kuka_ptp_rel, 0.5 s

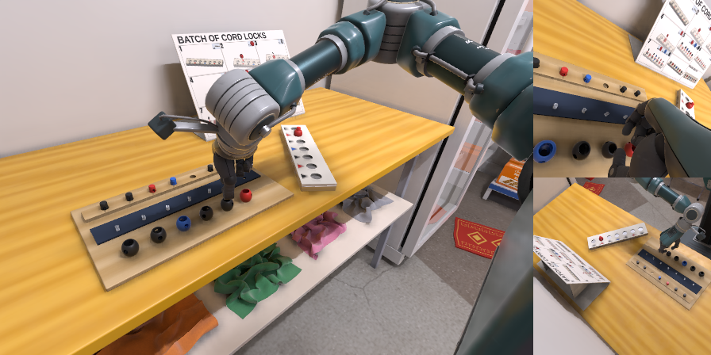R joints 106 25 -108 116 -113 94 -56, 497 -28 52, 0 0 -100, 84 -54 0, 10, tips 17 29 106, 17 65 108, 7 43 74, -10 41 66, -21 39 60. Torso joints 530. Base. Camera 138 249 367, 57 -62 -53, -71 -70 4

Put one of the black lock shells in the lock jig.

PTP_REL {A1 -0.10, A2 -0.27, A3 -0.01, A4 -0.13, A5 -0.02, A6 0.02, A7 0.15}
GRIP(37.9)
SET_thumb({thumb_x 0.0, thumb_y -22.1, thumb_z 18.3})
SET_index({index_x -0.2, index_y 24.1, index_z 17.7})
SET_middle({middle_x -2.2, middle_y 16.5, middle_z 37.7})
